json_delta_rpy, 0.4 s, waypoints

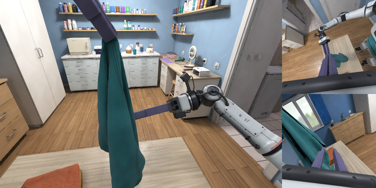R 530 -51 1127, 5 97 -26, 81 -19 -56, 33. L 435 11 1392, 18 -50 -85, -96 10 -26, 2. Base. Head -8 27. Camera 161 -13 1399, 88 -12 -45, -14 -99 0

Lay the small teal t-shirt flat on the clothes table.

{"right": {"position": {"x": 4.0, "y": 12.9, "z": 3.5}, "rotation": {"roll": -5.3, "pitch": 26.2, "yaw": -9.3}}, "left": {"position": {"x": 0.0, "y": 0.0, "z": 0.2}, "grip": 0.03}, "base": {"forward": -0.2, "left": 0.0, "turn_left": 0.0}}
